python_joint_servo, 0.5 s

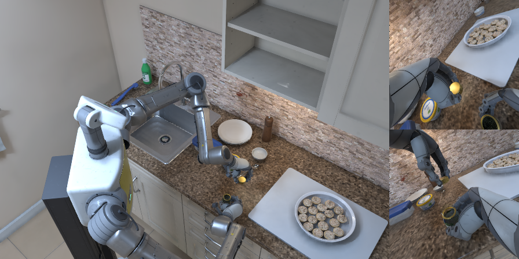R joints 46 30 -74 81 -130 7 -106, 545 120 50, -19 82 -54, 97 22 0, 35, tips 14 20 134, 24 70 135, 6 73 135, -11 69 131. L joints 81 52 -111 119 31 -69 124, 618 167 139, 0 -1 -100, -96 -27 0, 29, tips 15 -29 133, 26 -73 135, 6 -74 135, -11 -46 61. Torso joints 925. Camera 335 -896 1527, 5 72 -70, 99 -10 -3
right.servo_j([0.805, 0.528, -1.292, 1.419, -2.262, 0.129, -1.849])
right.gripper.move(0.035)
right.move_thumb(0.014, 0.020, 0.134)
right.move_index(0.024, 0.070, 0.135)
right.move_middle(0.006, 0.073, 0.135)
right.move_ring(-0.011, 0.069, 0.131)
left.servo_j([1.414, 0.905, -1.939, 2.075, 0.547, -1.212, 2.160])
left.gripper.move(0.029)
left.move_thumb(0.015, -0.029, 0.133)
left.move_index(0.026, -0.073, 0.135)
left.move_middle(0.006, -0.074, 0.135)
left.move_ring(-0.011, -0.046, 0.061)
torso.move(0.925)

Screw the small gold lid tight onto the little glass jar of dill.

right.servo_j([0.810, 0.528, -1.299, 1.419, -2.290, 0.125, -1.815])
right.gripper.move(0.020)
right.move_thumb(0.013, 0.062, 0.120)
right.move_index(0.022, 0.046, 0.126)
right.move_middle(0.006, 0.058, 0.130)
right.move_ring(-0.011, 0.063, 0.130)
left.servo_j([1.409, 0.781, -1.869, 2.117, 0.758, -1.529, 2.477])
left.gripper.move(0.014)
left.move_thumb(0.015, -0.049, 0.128)
left.move_index(0.025, -0.063, 0.133)
left.move_middle(0.006, -0.064, 0.132)
torso.move(0.926)
